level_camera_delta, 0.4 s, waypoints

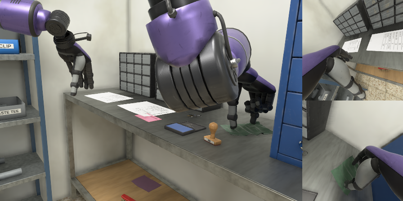R 389 286 917, 1 100 0, 87 -1 49, 60, tips 26 23 218, 26 141 219, 11 76 130, -17 71 115, -37 69 104. L -347 199 1160, 0 100 0, -11 0 -99, 168, tips 26 19 216, 37 -182 218, 7 -183 219, -22 -184 213, -49 -181 180. Camera 1207, 0 22 98, 100 -1 0

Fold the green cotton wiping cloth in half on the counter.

R500476500499500500499t499499500i500500500m500500500r500500501l500500500 L500500500500500500500
